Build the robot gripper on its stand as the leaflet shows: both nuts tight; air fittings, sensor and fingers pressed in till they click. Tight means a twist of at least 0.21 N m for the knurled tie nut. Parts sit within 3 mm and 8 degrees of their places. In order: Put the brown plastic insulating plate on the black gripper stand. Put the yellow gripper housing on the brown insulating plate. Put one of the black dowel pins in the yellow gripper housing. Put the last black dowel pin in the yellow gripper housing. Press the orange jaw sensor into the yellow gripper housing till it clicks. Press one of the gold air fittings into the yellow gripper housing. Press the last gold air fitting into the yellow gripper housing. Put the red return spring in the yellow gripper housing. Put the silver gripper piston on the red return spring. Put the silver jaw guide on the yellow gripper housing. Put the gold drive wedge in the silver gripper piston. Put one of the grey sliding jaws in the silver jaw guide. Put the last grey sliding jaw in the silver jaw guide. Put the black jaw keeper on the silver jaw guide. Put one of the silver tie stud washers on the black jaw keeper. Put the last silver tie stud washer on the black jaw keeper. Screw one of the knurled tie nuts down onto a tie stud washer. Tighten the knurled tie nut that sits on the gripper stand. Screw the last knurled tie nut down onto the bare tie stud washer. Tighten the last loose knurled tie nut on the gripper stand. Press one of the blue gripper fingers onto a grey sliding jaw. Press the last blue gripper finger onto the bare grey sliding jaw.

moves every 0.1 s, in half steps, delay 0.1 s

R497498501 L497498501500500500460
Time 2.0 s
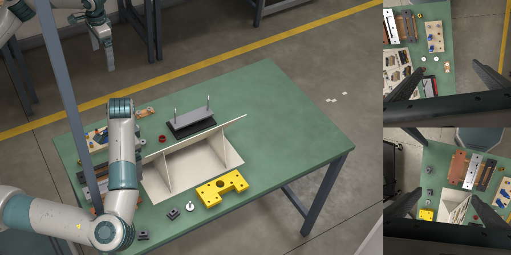C550 R456801458500600500448500585128e453771382 L424783567500600500447500585128e349743597

L496498500500508500460e502496497
L496498500500522500460e498488496
L496498500500548500500e491472492
L497498501500578500500e488464488
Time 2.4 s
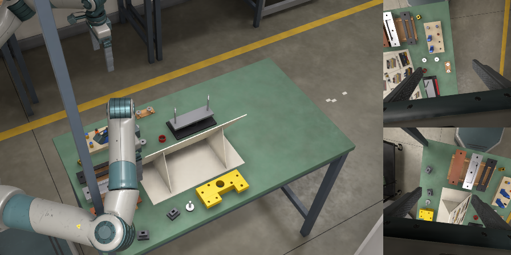C550 R456801458500600500448500585128e453771382 L424783567500600500454500589128e349742597

L497498501500604500500e492472490
L497498501500620500460
L497498501498630499480e506512501
L497500501500636500500
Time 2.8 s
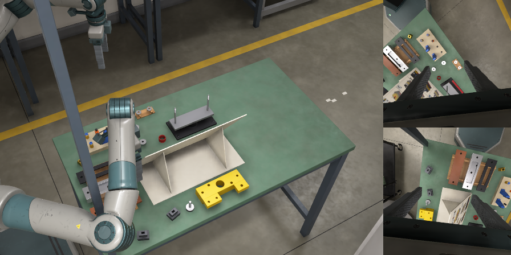C550 R456801458500600500448500585128e453770382 L424783567500600500501500600087e347737596

L497498501500638500500
L496498500500638500500e514528504
L496498500500634500500e503504499
L496498500500628500500e492480493
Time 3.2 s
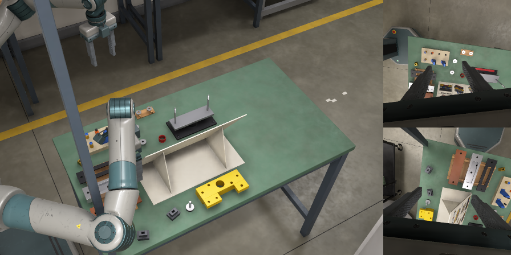C550 R456801458500600500448500585128e453771382 L424783567500600500577500563076e349741596

L497498501500606500500e491476492
L497498501499580497500
L497498501498550499500
hold
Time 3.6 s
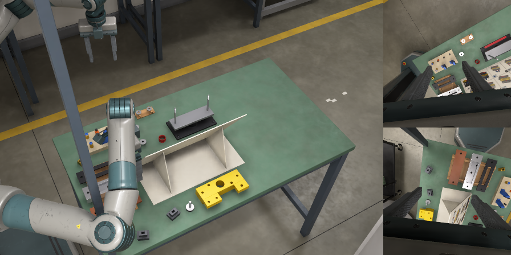C550 R456801458500600500448500585128e453771382 L424783567500600500599500510076e347738596

L496500502500510500500
hold
L496498500
hold
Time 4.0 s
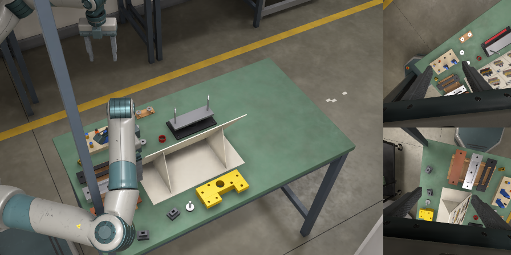C550 R456801458500600500448500585128e453771382 L424783568500600500600500503076e347739596

hold
hold
L496498500
L493496500
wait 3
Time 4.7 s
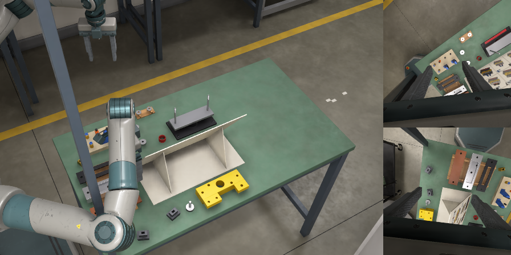C550 R456801458500600500448500585128e453771382 L424783567500600500600500503076e347738596

hold
B500496500
B500487500
B499474500
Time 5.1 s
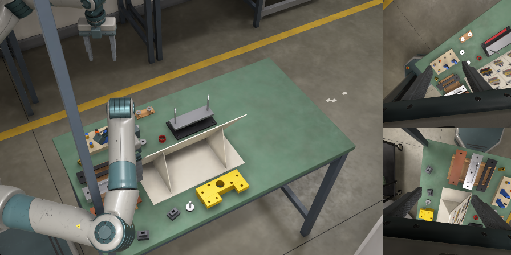C550 R456801458500600500448500585128e453771381 L424783567500600500600500503076e347738596

B499461500
B499450500
B499443500
B499439500
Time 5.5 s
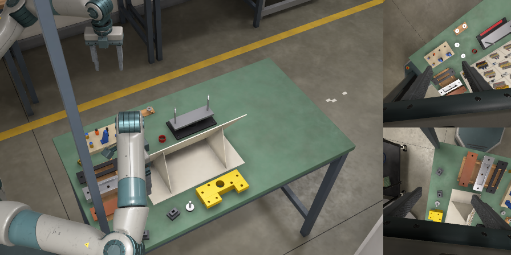C550 R464801445500600500448500585128e461771368 L431783554500600500600500503076e355738582

B499439500
B499441501
B499446501
B499454500
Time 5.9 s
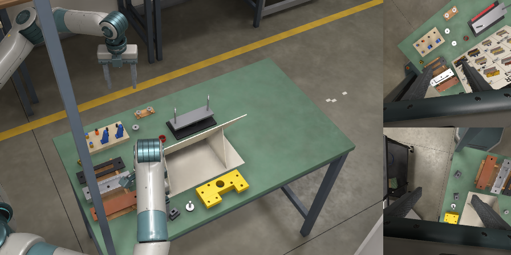C550 R480801419500600500447500585128e475771346 L447782528500600500600500503076e368738560

B499465499
L494500506 B499477500
B499490500
B497500494
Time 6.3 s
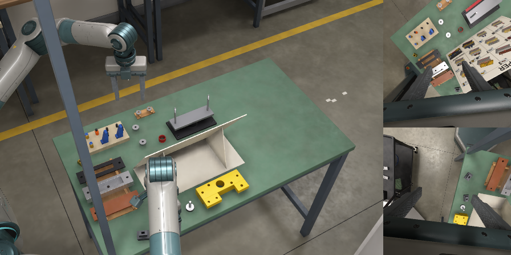C550 R487801407500600500447499585128e483770332 L454782516500600500600500503076e376739546

B492506482
B486510469
B481513457
B476516446
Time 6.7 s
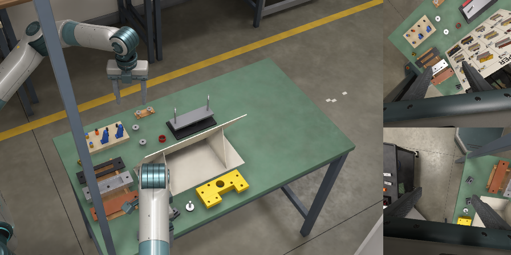C550 R481801398500600500453500588128e475770324 L456783510500600499600500496076e379739544

B472519437
B470522431
B468524427
B467524425
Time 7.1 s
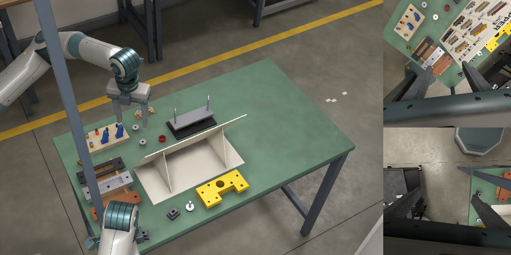C550 R461801370500600500471500596128e444770301 L458782485500600500597500477076e390738534

B468523426
B470522430
B472520436
B476517444
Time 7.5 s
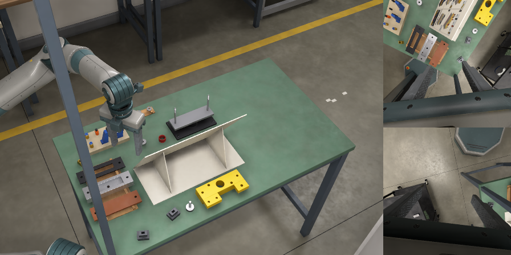C550 R433801346500600500493500600128e401771282 L455782458500600500590500456076e400739521

B480514454
B485510467
B491506480
hold
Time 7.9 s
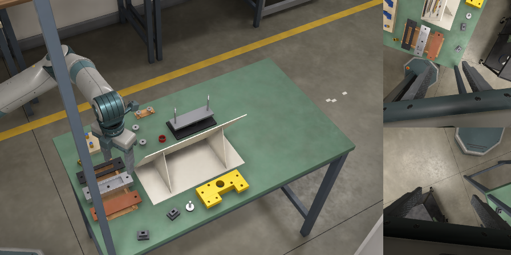C550 R415801335500600500505500600128e371771275 L451782444500600500584500446076e405739511

B499504499
B498510502
B497517502
B495523502
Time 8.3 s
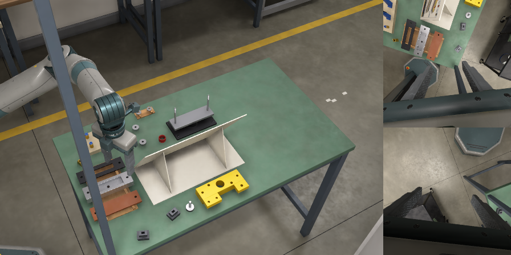C550 R415801336500600501506499600128e369771276 L452783444500600501584501445076e405739513

B493530502
B492536503
B491541503
B490545503
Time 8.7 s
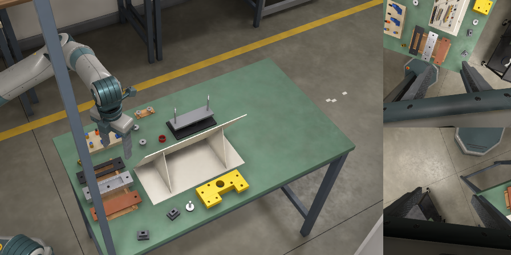C550 R413801353500600500505500600128e368770290 L448782461500600500584500446076e402739527

B489550503
B488555504
B487559504
B486563505
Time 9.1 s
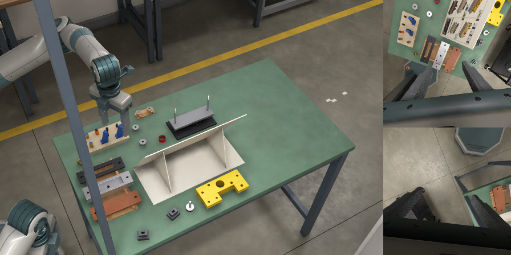C550 R411801373500600500504500600128e365770312 L445783482500600500584500447076e397739549

B485566505
B485568505
B485569505
B484570505
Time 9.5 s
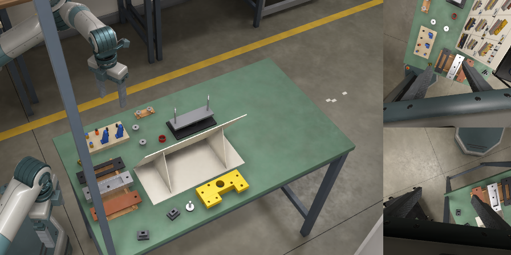C550 R406801404500600500503500600128e362770342 L439783513500600500585500448076e391739579

B484571505
B484571505
B484570505
B485569505
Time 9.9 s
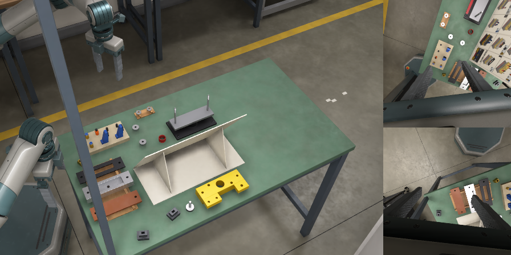C550 R401801441500600500501500600128e358771374 L432783551500600500586500449076e383739612

B485567504
B486565504
B486562505
B487558504
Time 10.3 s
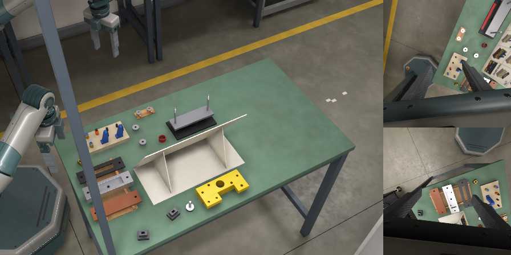C550 R396801472500600500500500600128e354771405 L425783582500600500587500450076e376739643

B488554504
B489550504
B490545503
B491539502
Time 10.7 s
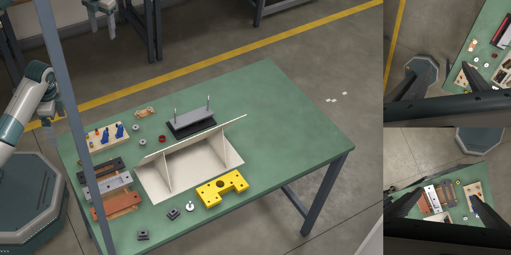C550 R391801497500600500498500600128e350771430 L420783607500600500587500451076e369739668

B493534502
B494528502
B495522502
B496516501
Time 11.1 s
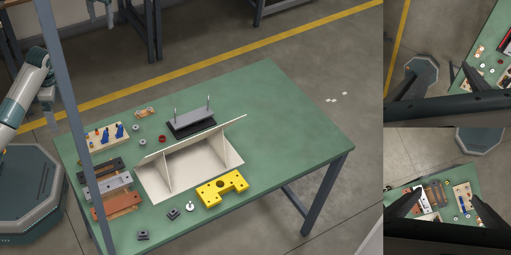C550 R388801511500600500498500600128e347771446 L416783622500600500588500452076e365739684

B498509501
hold
hold
hold
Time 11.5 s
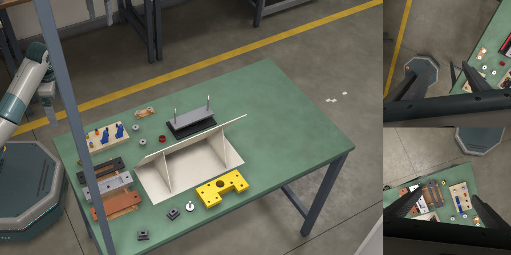C550 R388801515500600500498500600128e347771451 L415783626500600500588500452076e363739689

hold
hold
Re502498501 Le504498500
L496500502
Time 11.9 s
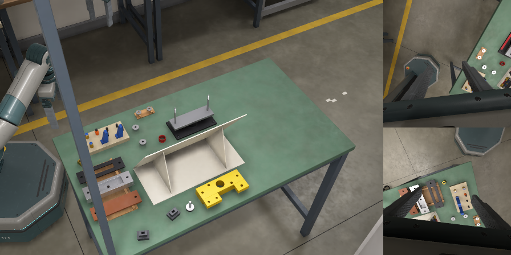C550 R388801514500600500498500600128e347771450 L415783625500600500588500452076e363739689

R497500501e499490497 Le507492504
Re499488497 Le507490504
Re498484496 Le506486506
Re498482496 L498500503e508484507
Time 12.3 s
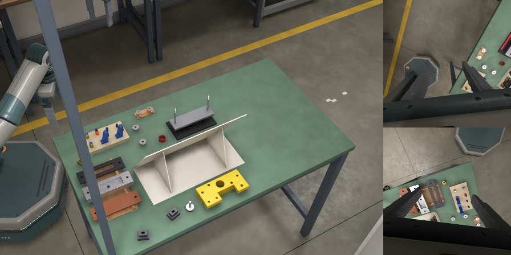C550 R388801514500600500498500600128e346769450 L415783625500600500588500452076e364737690

Re498480496 Le508482507
Re496478495 Le509480508
Re496476495 Le509480508
Re496474495 Le509478508
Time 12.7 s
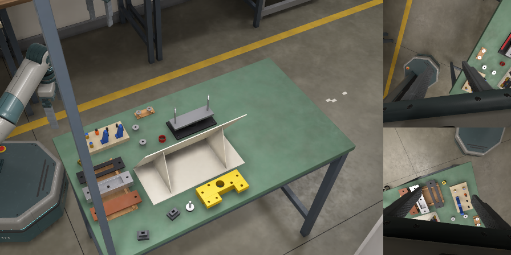C550 R388801514500600500498500600128e345766449 L415783625500600500588500452076e364734692

Re496472495 Le508476507
R498500503e496474495 Le508478507
Re496474495 Le508478507
Re496474495 Le508478507
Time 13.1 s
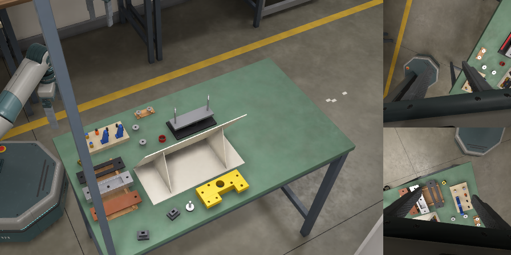C550 R388801514500600500498500600128e344761447 L415783625500600500588500452076e365729693

Re495472497 Le509478505
Re495472497 Le509476505
Re495470497 Le509476505
Re497470498 Le507474504
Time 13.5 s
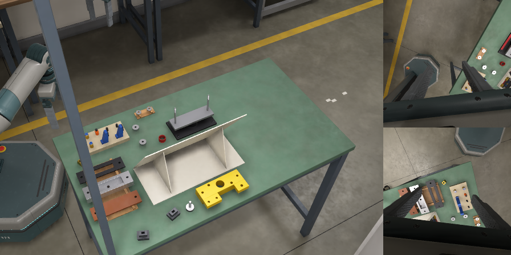C550 R388801515500600500498500600128e343756446 L415783625500600500588500452076e366725695

R496496502e497472498 Le507476504
Re497472498 L496498502e507476504
Re496470500 Le508476502
Re497470501 Le506476501
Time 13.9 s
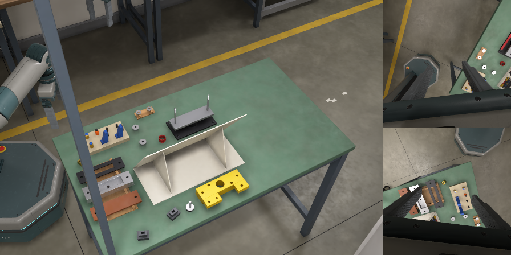C550 R388801515500600500498500600128e342751445 L415783625500600500588500452076e367721696

Re497474501 Le506482501
hold
Re499484502 Le505488499
R499496502
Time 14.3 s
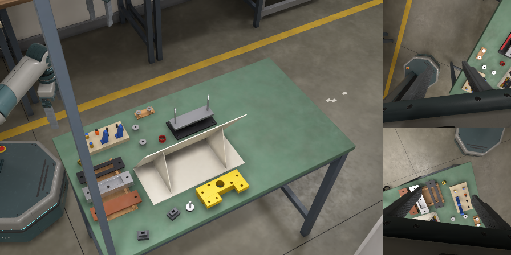C550 R388801515500600500498500600128e341747445 L415783625500600500588500452076e368717697

hold
Re503492502 L496496502e502494497
hold
hold
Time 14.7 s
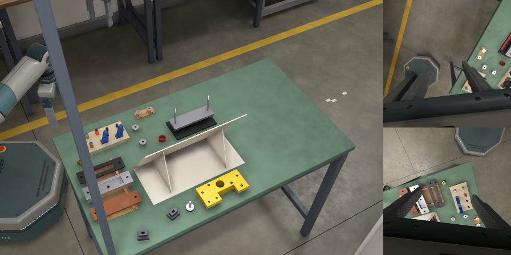C550 R388801514500600500498500600128e340745445 L415783625500600500588500452076e368715697

hold
hold
B501502499
B503505496
B505509492
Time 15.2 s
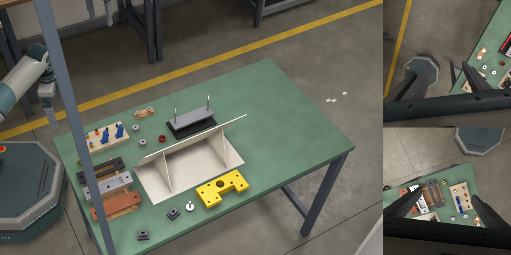C550 R388801514500600500498500600128e340744445 L415783625500600500588500452076e368715697

L500500504 B508512488
B510516485
B513520482
B515524478
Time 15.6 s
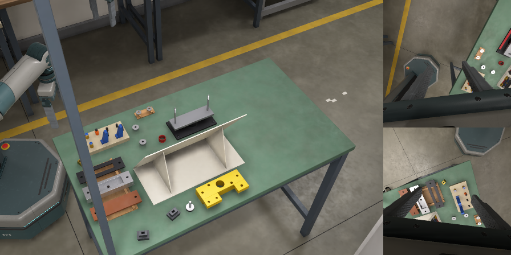C550 R388801515500600500501500600128e339744448 L419783625500600500586500449076e375715698

B517527474
B520530471
B522533468
B524536465
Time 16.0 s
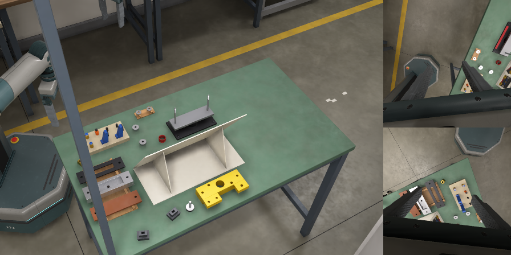C550 R390801517500600500509500600128e335744453 L429783624500600500582500443076e390715701

B526540462
B529543460
B530545457
B532547454
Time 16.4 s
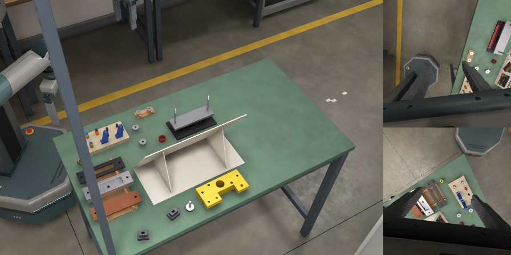C550 R392801520500600500520500598128e330744463 L443783622500600500575500434076e413715702

B534550452
B536552450
B537553448
B538555447
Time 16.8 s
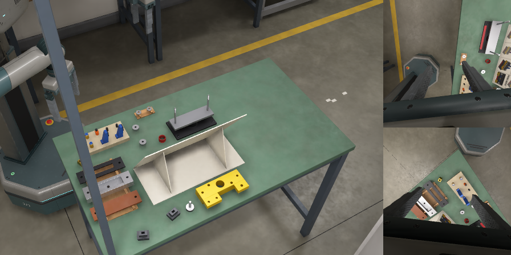C550 R395801523500600500534500594128e326744475 L460783616500600500565500424076e443715700

B539557445
B540559443
B541560442
B542560442
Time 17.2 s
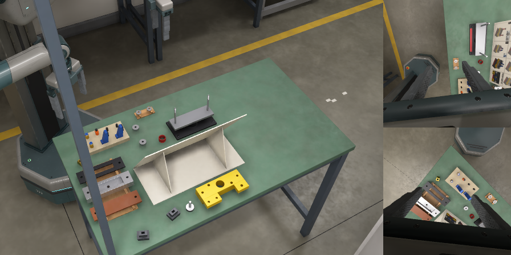C550 R398801525500600500547500588128e323744490 L477783608500600500553500415076e475715692

B543561441
B543561440
B543562440
B543562440
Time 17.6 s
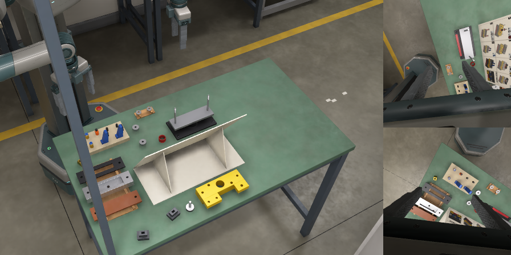C550 R404801527500600500564500577128e322744506 L498783593500600500535500406076e509715677

B543561440
B542561441
B542560442
B542559442
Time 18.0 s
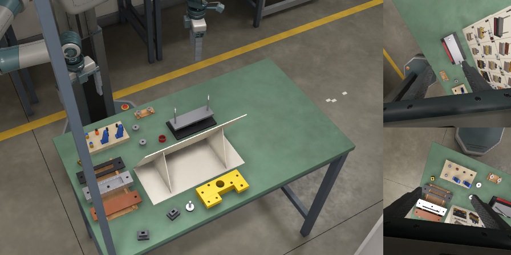C550 R409801528500600500575500566128e325744522 L511783578500600500519500402076e540715657

B541558443
B539558445
B538556446
B537554448
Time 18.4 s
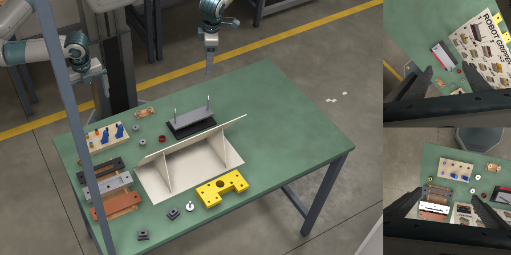C550 R415801528500600500587500550128e330744537 L525783557500600500500500400076e565715632

B536552450
B534550452
B532547454
B530545456
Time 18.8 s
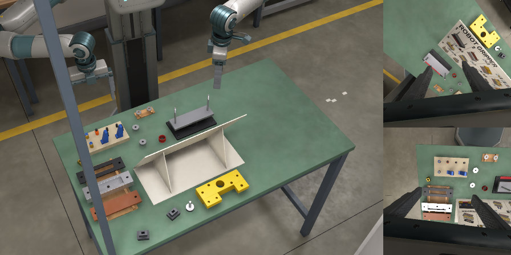C550 R419801528500600500593500536128e337744549 L533783539500600500484500401076e584715607

B529543459
B527540462
B524536465
B522533468
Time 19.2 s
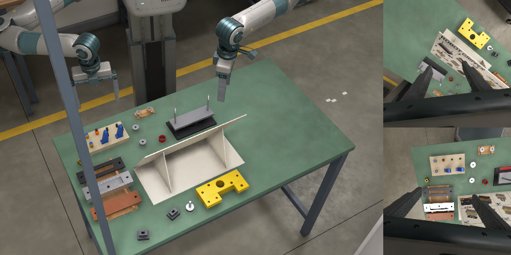C550 R423801527500600500597500524128e344744558 L537783524500600500472500404076e596715585

B520531471
B518527474
B515524477
B513520481
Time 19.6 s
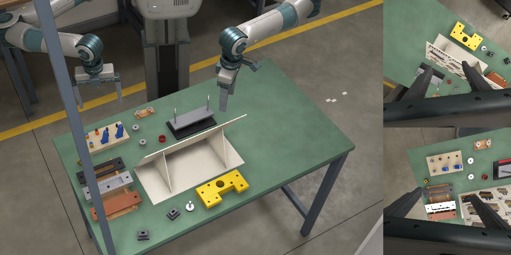C550 R425801526500600500599500515128e349744564 L538783512500600500464500407076e603715568

B511516484
B508512488
B505509492
B503505495
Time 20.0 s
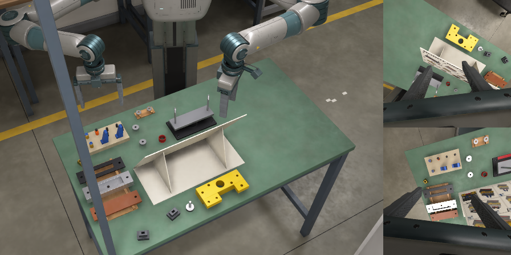C550 R426801525500600500599500510128e353744567 L539783507500600500459500409076e606715559

hold
hold
hold
hold
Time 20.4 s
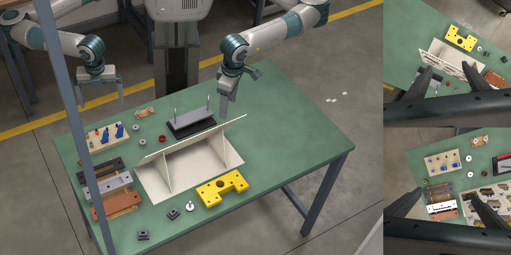C550 R426801525500600500600500509128e353744568 L538783505500600500458500409076e607715557

hold
hold
hold
hold
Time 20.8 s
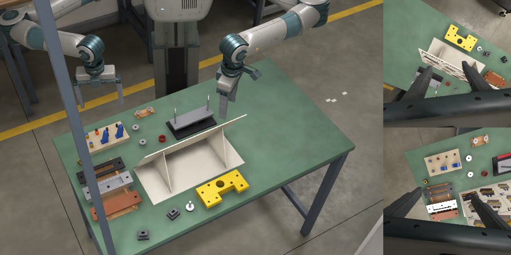C550 R426801525500600500600500509128e353744568 L538783505500600500458500409076e606715557

R502506492500506500500 L500510496500492500500
R506518478500512500500 L499524486500480500500
R512540453500526500500 L499554467500458500500
R515558428500538500500 L500578449500438500500
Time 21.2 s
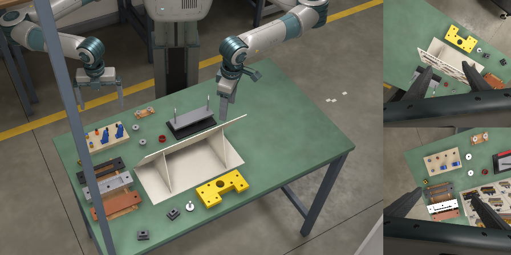C550 R426802524500600500600500506128e354745567 L538784504500600500462500408076e606716556

R519576406500550500500 L498604436500424500500
R521588391499558502460 L498620433498420499500e453564470
R521596387497562501460 L498638441497428501500e455572473
R521600387497562501460e576550447 L498650452497440501500
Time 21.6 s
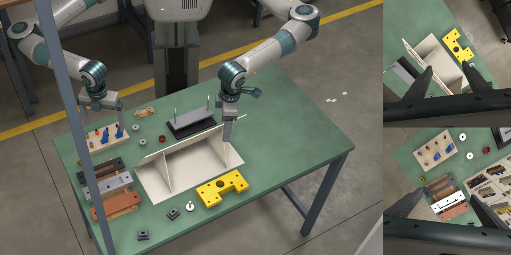C550 R429815507500600502597500477105e361751561 L537802493500600501505501400076e600724552

R523604388497562501486 L499658462497450501500
R522606390497560501500 L499660467497456501500
R522612392496560502500 L500666472498462499500
R520612393496558502500 L501666475498468499500
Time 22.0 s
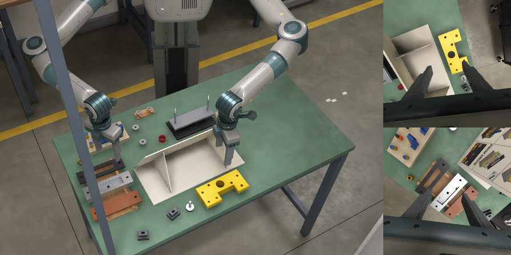C550 R432833488501600502583501445076e374759552 L537828486500600501534501406076e593737548

R520612393496558502500 L500660481497474501500
R519612397496556500500 L501650487497480501500
R517606410495550501500 L501618494
R515598425495542501500 L501582498498492499500e458554500
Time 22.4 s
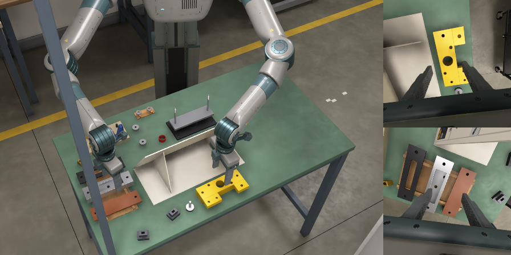C550 R436852470501600502561501421076e392768544 L537854482500600501547501412076e585755548

R512578444496532502500 L500544500
R508556463496522502500
R504532481 L501504503497500501500
R501514494
